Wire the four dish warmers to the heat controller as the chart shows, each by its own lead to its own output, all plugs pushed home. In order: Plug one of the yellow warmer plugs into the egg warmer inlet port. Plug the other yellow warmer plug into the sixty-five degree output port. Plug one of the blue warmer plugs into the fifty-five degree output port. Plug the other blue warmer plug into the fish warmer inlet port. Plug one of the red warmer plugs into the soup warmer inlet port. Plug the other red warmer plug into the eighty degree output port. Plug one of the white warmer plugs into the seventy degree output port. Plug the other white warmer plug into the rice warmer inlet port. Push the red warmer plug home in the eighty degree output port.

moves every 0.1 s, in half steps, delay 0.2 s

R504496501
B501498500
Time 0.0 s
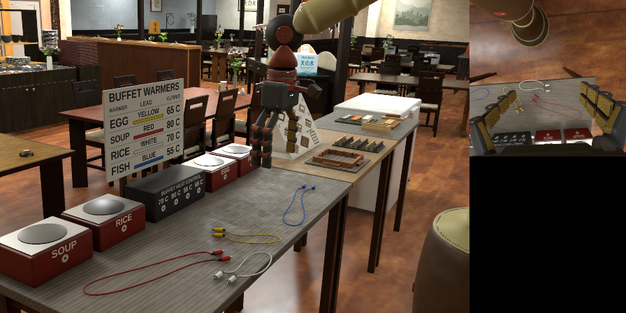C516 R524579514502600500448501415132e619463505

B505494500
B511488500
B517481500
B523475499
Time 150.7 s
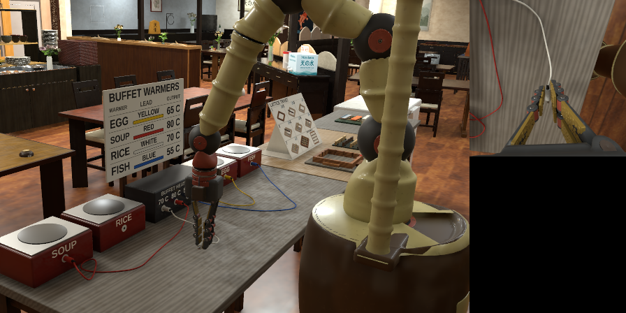C516 R482647549500600502593501463012e530486537

R477498512500538500500
R476500514500538500500
R475498515500538500500
R476498517500538500500
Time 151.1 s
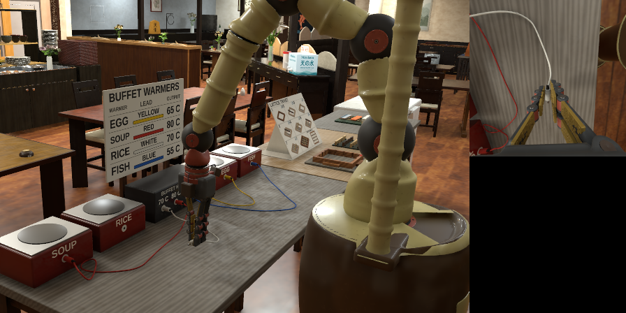C516 R477647552500600502580501440012e528487538

R477500515502538501500
R476500517500538503500
R475498515500538503500
R476498517500536500500
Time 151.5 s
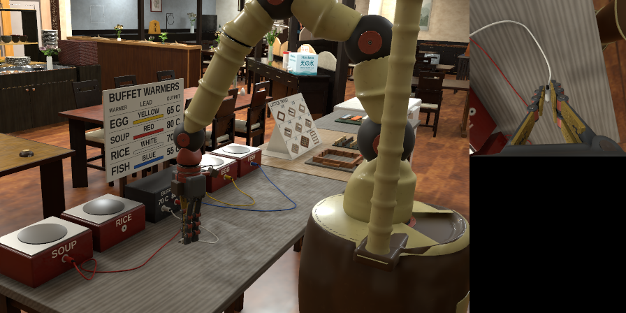C516 R471648555501600502561501421012e525489540

R476500517500536500500
R475500518500538500500
R473498517500538503500
R473498517502538501500
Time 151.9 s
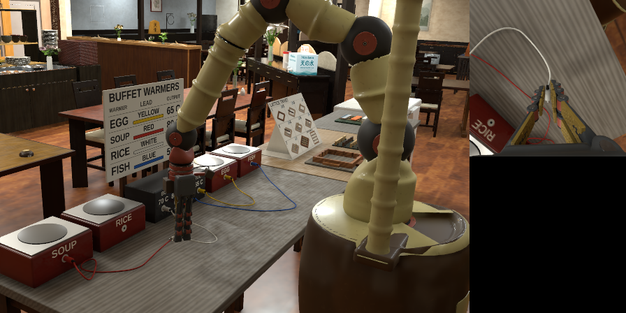C516 R466648558501600502539501408012e522492542

R473500517500538500500
R474502520500538500500
R472502521499538502500
R471502523499538502500
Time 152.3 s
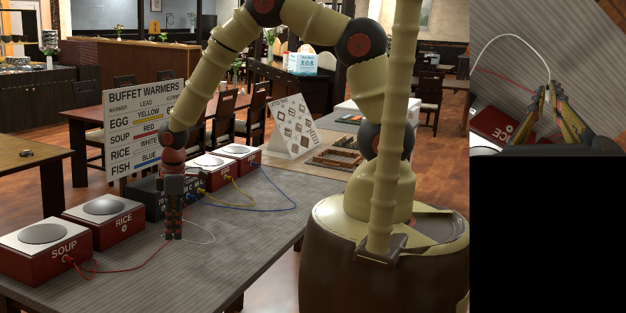C516 R459649561502600502513501401012e519495543

R468502523502538501500
R464502525502536501500
R463504524500536500500
R456506529499538502500
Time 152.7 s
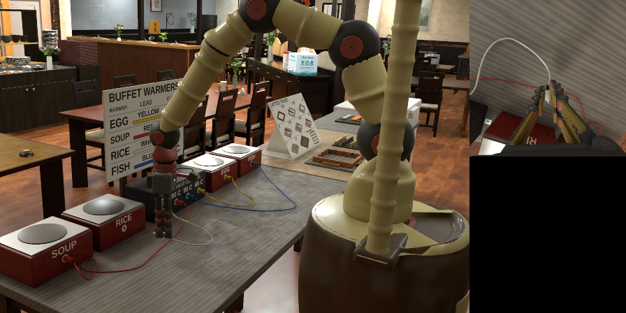C516 R453650566502600501487502401012e515498546

R453510529500536503500
R453510529502530501500
R454510527502524501500
R458506525502518501500
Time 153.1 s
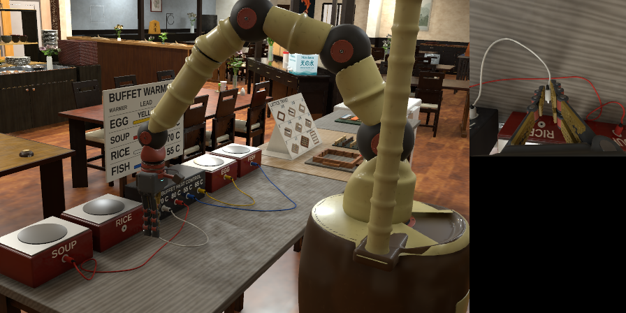C516 R443652571502600500463501407012e510505549

R464506522500512503500
R471502520
R479502516499502502500
R487500510
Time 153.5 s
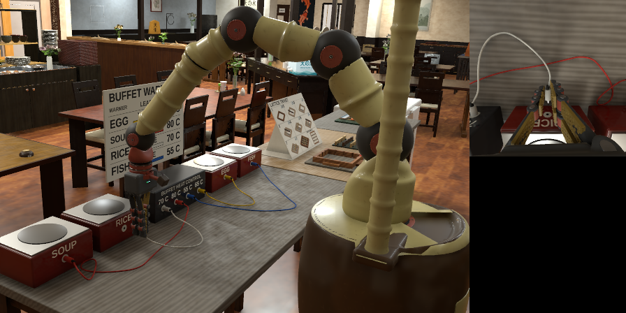C516 R434654576502600501452501412012e505510552

R493500505
hold
hold
hold
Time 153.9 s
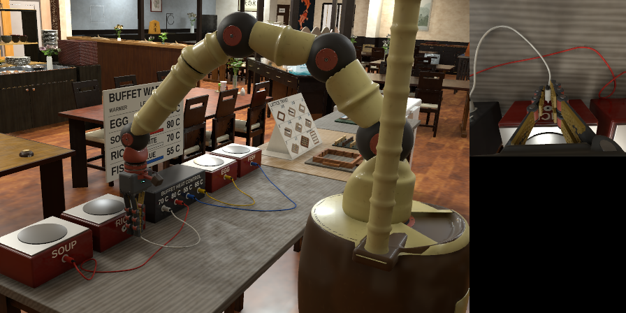C516 R431655578502600500452501412012e504512552

R503496503
hold
R499496504500500497500
R496494505
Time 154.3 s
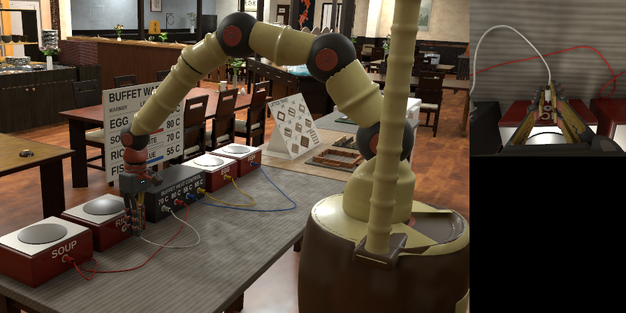C516 R431655578502600500452501412012e504512553

R492494506
R492494506
R494496508
R494498508
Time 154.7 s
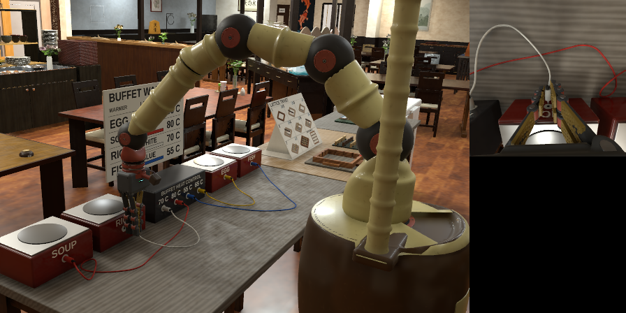C516 R430655579503600500452502412012e503514553

R494498508498500499500
R493496505
R495494506
R496494505
